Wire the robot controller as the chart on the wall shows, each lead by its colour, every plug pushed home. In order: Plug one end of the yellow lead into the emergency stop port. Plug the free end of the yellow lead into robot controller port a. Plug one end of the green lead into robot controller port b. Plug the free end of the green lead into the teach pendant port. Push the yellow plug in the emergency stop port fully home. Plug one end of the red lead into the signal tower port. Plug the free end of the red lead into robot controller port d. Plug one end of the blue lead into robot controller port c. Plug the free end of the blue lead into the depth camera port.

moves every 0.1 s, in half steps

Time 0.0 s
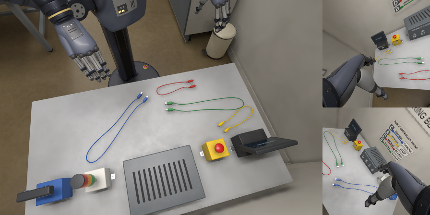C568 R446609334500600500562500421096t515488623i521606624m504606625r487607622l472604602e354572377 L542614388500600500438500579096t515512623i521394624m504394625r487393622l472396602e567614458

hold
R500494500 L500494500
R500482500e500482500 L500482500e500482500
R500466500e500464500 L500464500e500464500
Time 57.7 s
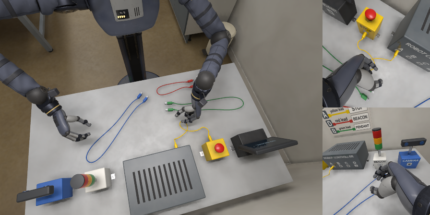C568 R418676297570572502503500400026t515526624i521567625m504568625r488568622l472570609e342586355 L522686314427566484435439545017t515475624i515430625m506456574r490460566l479461560e572654406

L503508523477530498500t501493498i501508498m500500499r500500499l500500499
L503508523477532498500t500498500i500502500m500500501r499500500l501500500
L502510524477532498500t500493499i500507499m500500499r500500499l500500499
L502510524479530496500t500488497i501512497m500500497r500500497l500500497
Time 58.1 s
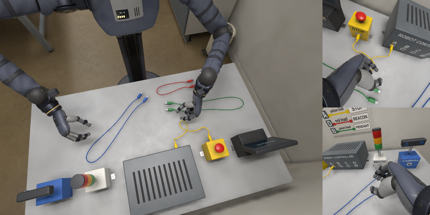C568 R418676297570572502503500400026t515526624i521567625m504568625r488568622l472570609e342586355 L522687319425566490447450569011t515472624i516435625m506457574r490460565l479461559e576654415

L502510524479530496500t499502501i499498501m500500501r500500501l500500501
L503510523476530496500t500506501m500500502l500500501
L503512523477530498500i499491502r500500502
L503510523479532496500
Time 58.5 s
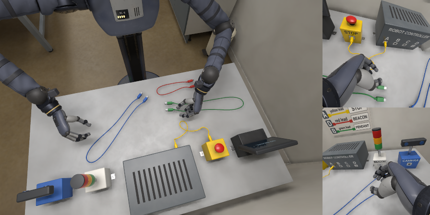C568 R418676297570572502503500400026t515526624i521567625m504568625r488568622l472570609e342586355 L522690324426567496463464586013t515473624i515434626m506456574r490460566l478461559e579653423

L503510520479532496500
L503512520477530498500
L502514518477530498500
L503514517477532495500
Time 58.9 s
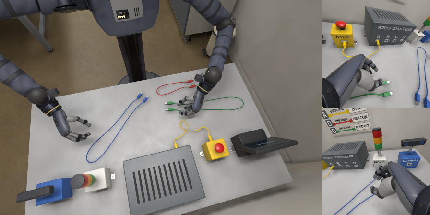C568 R418676297570572502503500400026t515526624i521567625m504568625r488568622l472570609e342586355 L523692328427569502484480597014t515474624i515433625m506456574r490460566l478461559e581652427

L502514516479532496500
L502516516477530498500
L500520517480528498500
L500522517483524498500
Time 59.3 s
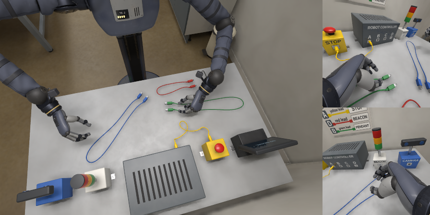C568 R418676296570572502503500400026t515526624i521567625m504568625r488568622l472570609e342586355 L524696332430571507506496600014t515474624i515433625m506456574r490460566l478461559e580653429

L499514510490514499500
hold
L500500500
hold
L497502500500498500500
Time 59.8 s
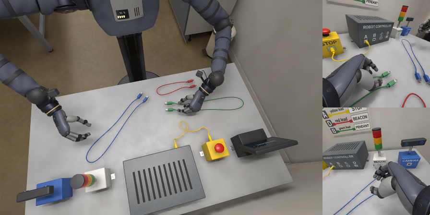C568 R418676296570572502503500400026t515526624i521567625m504568625r488568622l472570609e342586355 L523698333431572508512500599014t515474624i515433625m506456574r490460566l478461559e579654430

L483510500501486499500
L463520501501474499500e500500514
L460522501499474499500
L466522501497480500500
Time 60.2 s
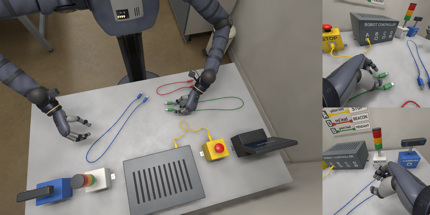C568 R418676297570572502503500400026t515526624i521567625m504568625r488568622l472570609e342586355 L518701333431572499498500600014t515474624i515433625m506456574r490460566l478461559e579655432

L477524501499488501500
L486524500
L493514499
L497506500
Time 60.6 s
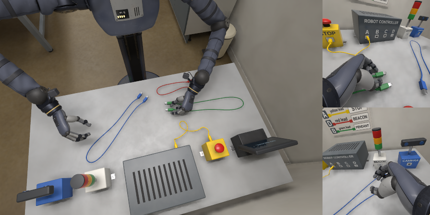C568 R418676296570572502503500400026t515526624i521567625m504568625r488568622l472570609e342586355 L514706332431572494492500600014t515474624i515433625m506456574r490460566l478461559e576658432

hold
hold
Lt500497500i500504500
Lt500496500
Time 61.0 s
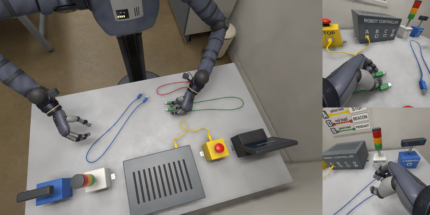C568 R418676297570572502503500400026t515526624i521567625m504568625r488568622l472570609e342586355 L514706333431572495492500600012t515473624i516434625m506456574r490460566l478461559e576658432

Li500505500
Lt500497500i500505500
Lt499497500i500505500
Li500505500
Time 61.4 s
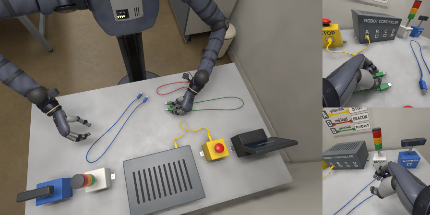C568 R418676297570572502503500400026t515526624i521567625m504568625r488568622l472570609e342586355 L514706333431572495492500600005t515469624i516440626m506456574r490460566l478461559e576658432

Lt500497500i501505500
Lt500497500i501506500
Lt500499500i500503499
Lt501493498i501509497m500500498r500500499l501500499
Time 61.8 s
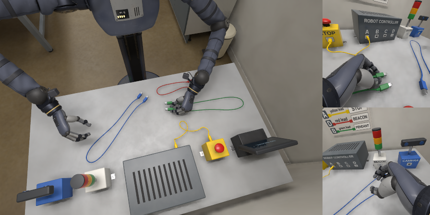C568 R418676297570572502503500400026t515526624i521567625m504568625r488568622l472570609e342586355 L514706332431572494492500600003t515468624i516443626m506456574r490460566l478461559e576658432

L500500500t501487496i502513495m500500497r500500497l501500497
Lt502485496i503515495m500500497
Lm500500497r500500497
Li502514495m500500497r500500497l501500498
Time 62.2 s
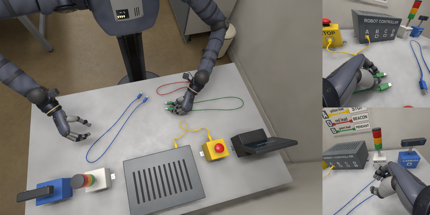C568 R418676297570572502503500400026t515526624i521567625m504568625r488568622l472570609e342586355 L514706332431572495492500600002t515467624i517444626m506456571r490460562l479461557e576658432

L500496500m500500497l501499498
L500482500m500500497r500500497l500499498
L501466501m500500497r500500497l500500498
L501446501
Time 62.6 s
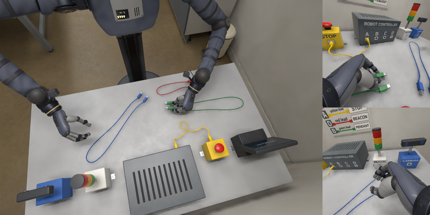C568 R418676296570572502503500400026t515526624i521567625m504568625r488568622l472570609e342586355 L514701333431572495492500600002t515467624i516445626m506456567r490460559l479460554e577657433

L500436500m500500497r500499498l500499498
L499456499
Lm500500497r500499498l500499498
hold
L500500500
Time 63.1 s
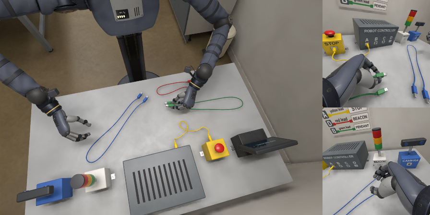C568 R418676297570572502503500400026t515526624i521567625m504568625r488568622l472570609e342586355 L514694332431572495492500600002t515467624i516445626m506456564r490459557l478459551e579655433

L499498499501500501500m500499499r499498499l500499499
L498488490506494508500
L495478482513486515500
L494478478517480519500
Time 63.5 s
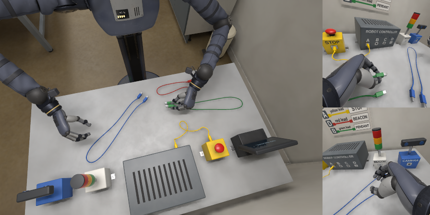C568 R418676297570572502503500400026t515526624i521567625m504568625r488568622l472570609e342586355 L514691330427568494488495599002t515467624i516445626m506455563r490457556l478458551e578656431

L492484479518478522500
L492488482518476522500
L493492485519478524500
L490492485519478524500
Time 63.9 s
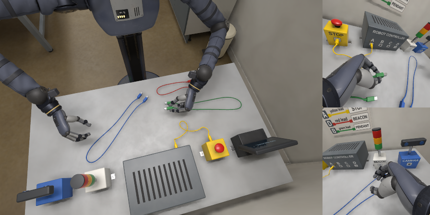C568 R418676297570572502503500400026t515526624i521567625m504568625r488568622l472570609e342586355 L512688326418556490474478594002t515467624i516445626m506455563r490457556l478458551e575659429

L490494485519478524500
L488494483519478524500
L490496485520476522500
L488498483519476521500
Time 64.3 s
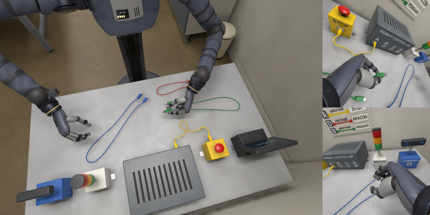C568 R418676296570572502503500400026t515526624i521567625m504568625r488568622l472570609e342586355 L509686322411543483464460584002t515467624i516445626m506455563r490457556l478458551e571663427

L488500480518478522500
L488502480519478524500
L487504479519478524500
L487504479519478524500
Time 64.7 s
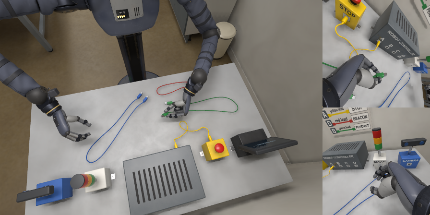C568 R418676296570572502503500400026t515526624i521567625m504568625r488568622l472570609e342586355 L506686318409530473459442571002t515467624i516445626m506455563r490457556l478458551e566667425

L487504479519478524500
L487504479518476522500
L487504479518476522500
L488506480519478524500
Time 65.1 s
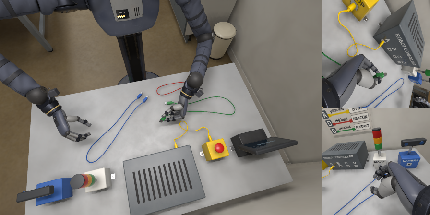C568 R418676297570572502503500400026t515526624i521567625m504568625r488568622l472570609e342586355 L504686313410519460460427555002t515467624i516445626m506455563r490457556l478458551e559672422

L488508478519478524500
L488510478520478522500
L489510476520478522500
L491510475518478522500e471512484
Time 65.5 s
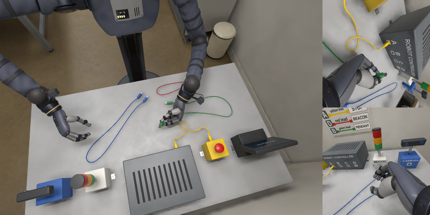C568 R418676296570572502503500400026t515526624i521567625m504568625r488568622l472570609e342586355 L501688307415511448467413537002t515467624i516445626m506455563r490457556l478458551e552676419

L491510475518476522500e471512484
L494512475519476524500
L492514473519478524500
L495516473519478524500
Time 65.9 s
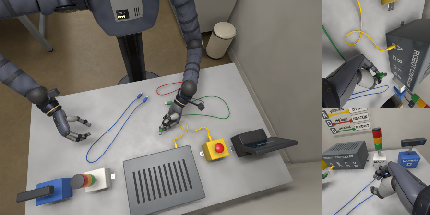C568 R418676297570572502503500400026t515526624i521567625m504568625r488568622l472570609e342586355 L500691301424504436478405520002t515467624i516445626m506455563r490457556l478458551e545678415

L495516473519478524500
L496516472520476522500
L496514472520476522500
L498514470518478522500
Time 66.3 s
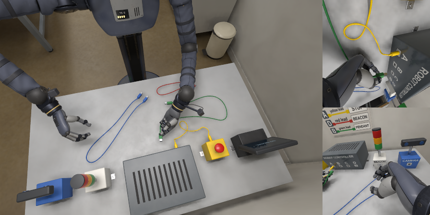C568 R418676297570572502503500400026t515526624i521567625m504568625r488568622l472570609e342586355 L500694295435503424493400503002t515467624i516445626m506455563r490457556l478458551e537679411

L499516469516480521500
L501518467512486514500
L503518470507492507500
L504510482
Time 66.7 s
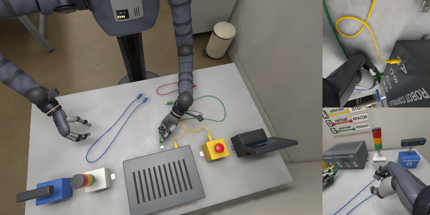C568 R418676296570572502503500400026t515526624i521567625m504568625r488568622l472570609e342586355 L500698288443503418504400494002t515467624i516445626m506455563r490457556l478458551e532679405

L503504494500500500500
hold
hold
L500502492499498499500
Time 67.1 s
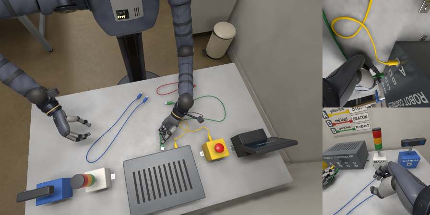C568 R418676297570572502503500400026t515526624i521567625m504568625r488568622l472570609e342586355 L501698287443503418504400494002t515467624i516445626m506455563r490457556l478458551e532678404

L502504483497496497500
L502502483499496499500
L504500490
L504500493
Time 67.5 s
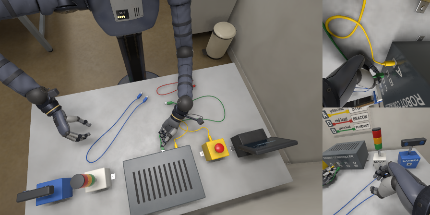C568 R418676296570572502503500400026t515526624i521567625m504568625r488568622l472570609e342586355 L501699284445502416503400495002t515467624i516445626m506455563r490457556l478458551e531678402

L501500493
L501498493
L501498493
L503498491
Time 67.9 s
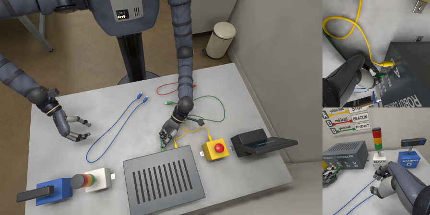C568 R418676296570572502503500400026t515526624i521567625m504568625r488568622l472570609e342586355 L501699282445502416503400495002t515467624i516444626m506455563r490457556l478458551e531677401

L504498493
L501498493
L500500492
hold
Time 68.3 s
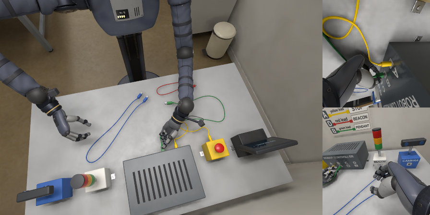C568 R418676297570572502503500400026t515526624i521567625m504568625r488568622l472570609e342586355 L502699281445503416503400495002t515467624i516444626m506455563r490457556l478458551e531676400

L500498494
hold
L501498496
hold
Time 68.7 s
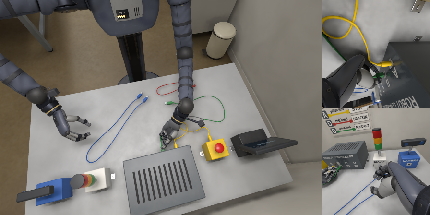C568 R418676297570572502503500400026t515526624i521567625m504568625r488568622l472570609e342586355 L502699281445503416503400495002t514467624i516444626m506455563r490457556l478458551e531676400

hold
L503498497t502487496i502512495m500500501r500500501l500500501
L503498500t501494498i501504498m500500502r500500503l501502504
Lt501502499i500494499m500500506r500502508l501502506
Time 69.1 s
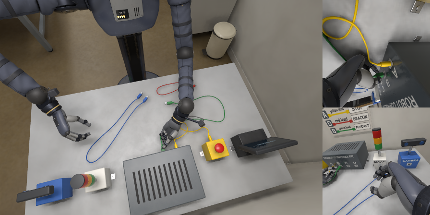C568 R418676297570572502503500400026t515526624i521567625m504568625r488568622l472570609e342586355 L502698281445502416503400495003t514467624i516443626m506455564r490458558l478459553e531676400

L501498501t501505500i499492500m500501506r500501506l501502507
L497498509497500497500i499492500r500501504
L495500520496500496500m500500503r500500503l500501503
L494500524493498496500i500498500m500500502
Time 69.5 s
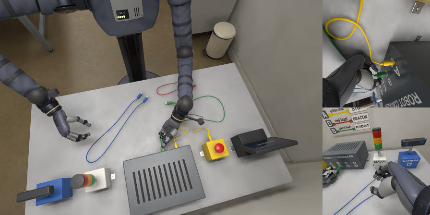C568 R418676296570572502503500400026t515526624i521567625m504568625r488568622l472570609e342586355 L501698283445502416501400497011t515471624i515435625m506456570r490459564l479461559e531677402

L493498521493498496500m500500502r500500503e505510527
L495498514m500500502r500501503
Lm500500502
hold
Lm500500501
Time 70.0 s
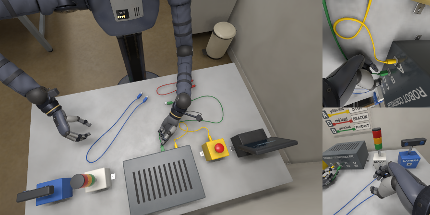C568 R418676296570572502503500400026t515526624i521567625m504568625r488568622l472570609e342586355 L501698286446500416500400500011t515472624i516435626m506456573r490460567l478461559e532679406

Lm500501501
L501500501t500496500i500504500r500500499
L500502500i500505500
L499504501t500496500i500505500
Lt500496500i501506500
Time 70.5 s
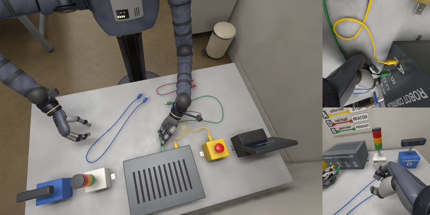C568 R418676297570572502503500400026t515526624i521567625m504568625r488568622l472570609e342586355 L501698286446500416500400500005t515468624i516439626m506457574r490460567l478461559e531679406

Lt500496500i501505500
Lt500496500i501506500
L500498500t499496500i500506500
L501498493t499496500i500506499
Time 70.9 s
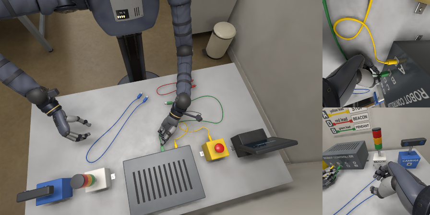C568 R418676297570572502503500400026t515526624i521567625m504568625r488568622l472570609e342586355 L500698286446500416500400500000t515464624i516445626m506457574r490460567l478461559e531679406

L501496487t500496500i501507498
L501496484t501499500i501504499
L500496483t501494498i501509498m500500499r500499498l501500499
L507494481t502493497i502510497m500500497r500500497l501499498
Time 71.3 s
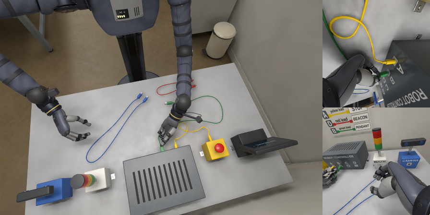C568 R418676297570572502503500400026t515526624i521567625m504568625r488568622l472570609e342586355 L500698284446501416500400499000t514462625i516447626m506457574r490460566l479461559e531678404

L514494480r500500497l501500497
L509492479t501492498m500500497r500500497l500500498
L502492477i501509497m500500497l500499498
L502494480r500499498
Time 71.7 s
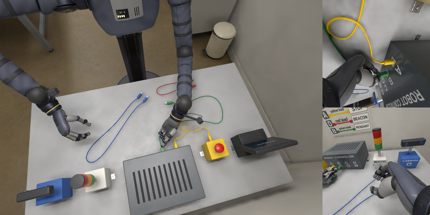C568 R418676297570572502503500400026t515526624i521567625m504568625r488568622l472570609e342586355 L501698283445501416500400499000t514462624i517449625m506457570r490460563l479461556e531678403

L505496483
hold
L502494483
hold
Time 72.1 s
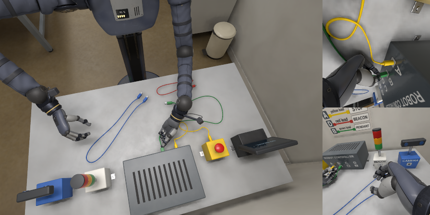C568 R418676297570572502503500400026t515526624i521567625m504568625r488568622l472570609e342586355 L501699283445501416500400499000t514462624i517449626m506457569r490459562l479460555e531677402

hold
R543486507500494500500 L503494491t501494498i501507498
R584468519500486500500 L503494497t501501499i500498500m500500502r500500501l500501501
R601458524501482501500 L503496497t501509500i499488500m500500505r500500502l500500502
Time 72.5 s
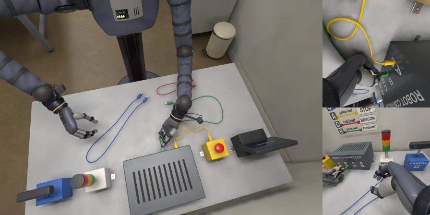C568 R429672300569572506509500400026t515526624i521567625m504568625r488568622l472570609e348580350 L501698283446501416500400499000t515463624i516448626m506457570r490459562l479460556e531678403

R598454527501480501500 L506496500t501512500i499486499m500500505r500499503l500500502
R594450529500478500500 L512494514t500511500i498483498r500500502l500500502
R593450527500478500500 L516496532t500506500i499486498r500500502
R595454527500480500500 L520492546499500499500t500502500i500495500l500500501
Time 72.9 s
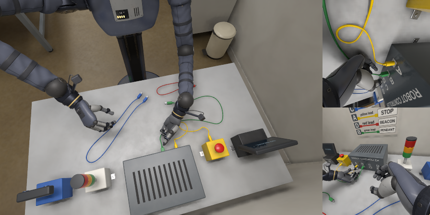C568 R450661306567572517524500403026t515526624i521567625m504568625r488568622l472570609e362569343 L504697288446500416500400500016t515474624i515430624m506457574r490459565l478460558e533679407

R600458529500480500500 L520488552497504497500i500501501l500500501
R601462527499478499500 L517484546491512489500
R600466526499478499500 L512482534485518481500r500501501
R597472523501480499500e555498477 L508484530484522476500l501501501
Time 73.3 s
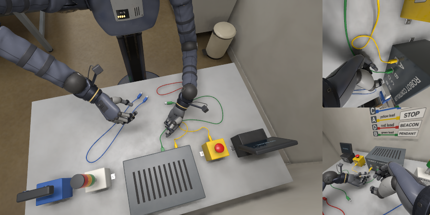C568 R471654312564572527540500408026t515526624i521567625m504568625r488568622l472570609e378563339 L507694297439500421490401508015t515474624i515432625m506457574r490460566l478460559e539680415

R591480520500484500500e533522474 L508486530484522476500i500501500
R557488513500490500500e511524483 L511486532484522476500
R519494507e500512494 L511484532482522475500e546486524
L511484532482522475500
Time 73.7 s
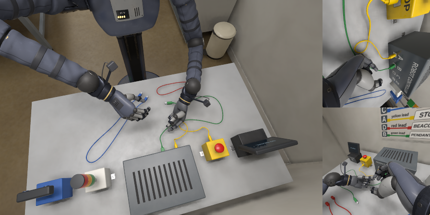C568 R481651315562572531545500411026t515526624i521567625m504568625r488568622l472570609e382565335 L509691304427504432474406522015t515474624i515432625m506457574r490460567l479461560e547678421

L509484534484522476500
L511488532484522476500
L514490532484522476500
L514492532482522475500
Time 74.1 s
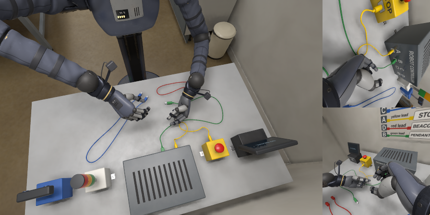C568 R481651315562572531545500411026t515526624i521567625m504568625r488568622l472570609e382566335 L511689312418511444463415538015t515474624i515432625m506457574r490460567l479461560e556675426

L511490532481522476500
L509492534484522476500
R500500500 L509494531484522476500
L511496529484524476500
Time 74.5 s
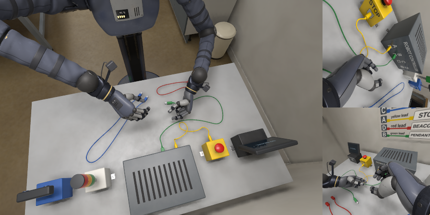C568 R481651315562572531545500411026t515526624i521567625m504568625r488568622l472570609e382566335 L513688319412520456456429555015t515474624i515432625m506457574r490460567l479461560e563670431

L513496529484522476500
L514496532484522476500
L511498532482522475500
L509500531482522475500
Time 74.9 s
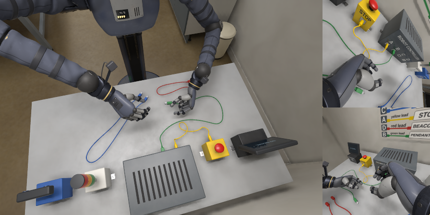C568 R481651315562572531545500411026t515526624i521567625m504568625r488568622l472570609e382566335 L515687326411531467455445570015t515474624i515432625m506457574r490460567l479461560e570664436

L509500531484522476500
L511502529484522476500
L509504528484522476500
L508504527484522476500
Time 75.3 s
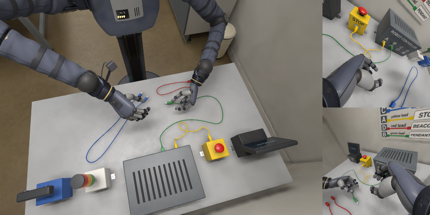C568 R481651315562572531545500411026t515526624i521567625m504568625r488568622l472570609e382566335 L517689333413544477459462583015t515474624i515432625m506457574r490460567l479461560e576659440

L506504525484522476500
L506508525484522476500
L506510525482522475500
L508510524482522475500
